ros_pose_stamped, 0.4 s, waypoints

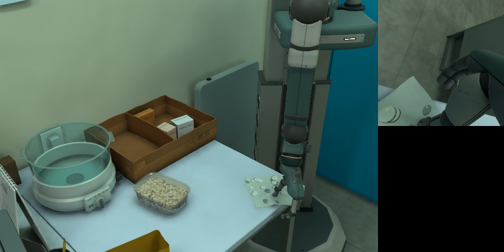R 457 -126 731, -18 -36 -92, 91 29 -29, 64, tips 15 7 124, 21 86 125, 4 86 125. Camera 1446 -367 1600, -86 -3 -51, -2 100 -3
pose: {position: {x: 0.4572, y: -0.1261, z: 0.7309}, orientation: {x: 0.562, y: 0.801, z: -0.203, w: 0.033}}
gripper: {position: 0.0645}
thumb: {thumb_x: 0.0150, thumb_y: 0.0067, thumb_z: 0.1240}
index: {index_x: 0.0211, index_y: 0.0857, index_z: 0.1252}
middle: {middle_x: 0.0041, middle_y: 0.0865, middle_z: 0.1250}

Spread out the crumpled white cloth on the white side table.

pose: {position: {x: 0.4576, y: -0.1366, z: 0.7248}, orientation: {x: 0.588, y: 0.784, z: -0.189, w: 0.059}}
gripper: {position: 0.0643}
thumb: {thumb_x: 0.0151, thumb_y: 0.0070, thumb_z: 0.1240}
index: {index_x: 0.0211, index_y: 0.0860, index_z: 0.1252}
middle: {middle_x: 0.0042, middle_y: 0.0867, middle_z: 0.1251}
